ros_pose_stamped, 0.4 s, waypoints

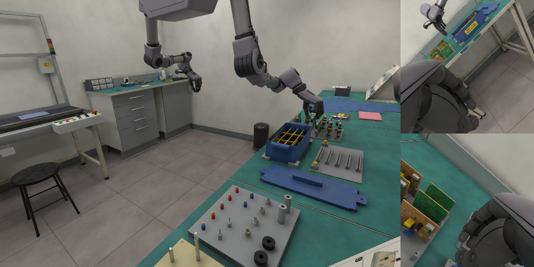R 377 -453 120, -1 -5 -100, 10 -99 5, 12, tips 15 33 124, 22 60 125, 5 60 125, -11 40 66, -27 37 60. L 407 324 196, 5 -9 -99, 10 99 -9, 8, tips 15 -35 124, 21 -58 125, 5 -58 125, -11 -40 66, -27 -38 59. Base. Camera -670 -659 427, 69 62 -36, 65 -76 -6
right_pose: {position: {x: 0.3766, y: -0.4533, z: 0.1199}, orientation: {x: 0.999, y: 0.048, z: -0.004, w: 0.025}}
right_gripper: {position: 0.0117}
right_thumb: {thumb_x: 0.0149, thumb_y: 0.0334, thumb_z: 0.1244}
right_index: {index_x: 0.0216, index_y: 0.0602, index_z: 0.1255}
right_middle: {middle_x: 0.0050, middle_y: 0.0601, middle_z: 0.1254}
right_ring: {ring_x: -0.0113, ring_y: 0.0398, ring_z: 0.0661}
right_little: {little_x: -0.0270, little_y: 0.0374, little_z: 0.0595}
left_pose: {position: {x: 0.4075, y: 0.3238, z: 0.1964}, orientation: {x: 0.050, y: 0.997, z: -0.046, w: 0.026}}
left_gripper: {position: 0.0079}
left_thumb: {thumb_x: 0.0150, thumb_y: -0.0354, thumb_z: 0.1242}
left_index: {index_x: 0.0215, index_y: -0.0585, index_z: 0.1250}
left_middle: {middle_x: 0.0050, middle_y: -0.0583, middle_z: 0.1254}
left_ring: {ring_x: -0.0113, ring_y: -0.0401, ring_z: 0.0656}
left_little: {little_x: -0.0271, little_y: -0.0376, little_z: 0.0592}
base: {forward: 0.0000, left: 0.0000, turn_left: 0.000}

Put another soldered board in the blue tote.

right_pose: {position: {x: 0.4594, y: -0.4757, z: 0.1161}, orientation: {x: 0.998, y: 0.048, z: -0.001, w: 0.029}}
right_gripper: {position: 0.0132}
right_thumb: {thumb_x: 0.0150, thumb_y: 0.0330, thumb_z: 0.1244}
right_index: {index_x: 0.0216, index_y: 0.0611, index_z: 0.1255}
right_middle: {middle_x: 0.0050, middle_y: 0.0606, middle_z: 0.1254}
right_ring: {ring_x: -0.0114, ring_y: 0.0398, ring_z: 0.0662}
right_little: {little_x: -0.0271, little_y: 0.0377, little_z: 0.0593}
left_pose: {position: {x: 0.4076, y: 0.3239, z: 0.1964}, orientation: {x: 0.050, y: 0.997, z: -0.046, w: 0.026}}
left_gripper: {position: 0.0071}
left_thumb: {thumb_x: 0.0147, thumb_y: -0.0359, thumb_z: 0.1242}
left_index: {index_x: 0.0213, index_y: -0.0585, index_z: 0.1250}
left_middle: {middle_x: 0.0050, middle_y: -0.0584, middle_z: 0.1254}
left_ring: {ring_x: -0.0114, ring_y: -0.0401, ring_z: 0.0657}
left_little: {little_x: -0.0276, little_y: -0.0375, little_z: 0.0588}
